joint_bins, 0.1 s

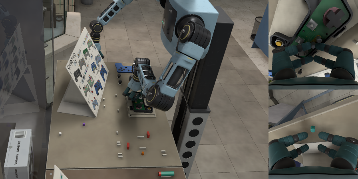R joints 61 64 -106 81 98 -38 -151, 425 -363 15, 9 23 -97, -94 33 0, 22, tips 19 -19 109, 19 19 109, -19 19 109, -19 -19 109. L joints 23 19 -88 107 20 -84 -52, 220 -22 21, 7 -8 -99, 77 64 0, 6, tips 19 11 109, 19 -11 109, -19 -8 107, -19 8 106. Torso joints 891. Base. Camera 520 1326 1069, -18 -79 -58, -98 13 12

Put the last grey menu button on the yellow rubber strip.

128 128 128 128 128 128 128 51 128 128 128 128 128 128 128 128 128 128 128 128 128 128 128 128 128 128 128 15 128 130 128 128 126 128 128 128 128 128 129 128 128 128 128 128
